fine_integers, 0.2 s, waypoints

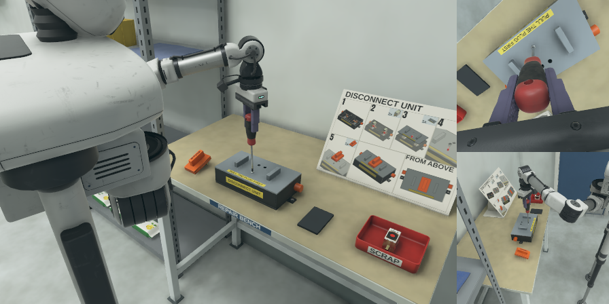R 656 193 234, 1 -1 -100, 13 99 -1, 31. Base. Camera 100 -541 649, 47 74 -48, 83 -55 -3
65621,19271,23387,1997,31241,-158,3125,0,0,0

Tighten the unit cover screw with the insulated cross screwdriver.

65730,19494,22787,10445,29569,-65,2173,-12,-1,-1
